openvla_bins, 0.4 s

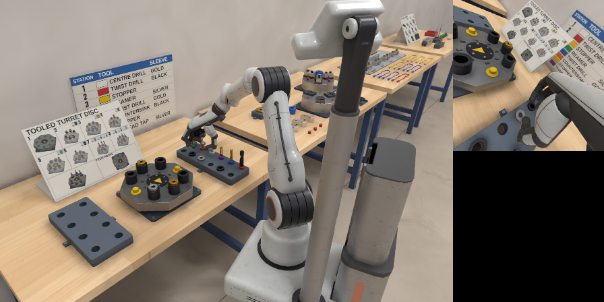R -115 -8 1555, 0 87 50, -98 -10 18, 25, tips 23 34 155, 24 99 156, 9 62 105, -14 57 94, -30 56 85. Base. Camera 855, 1 -87 -50

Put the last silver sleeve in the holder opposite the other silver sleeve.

127 155 143 128 128 128 47 128 128 128 128 128 128 128 128 128 128 128 128 128 128 128 128 128 128
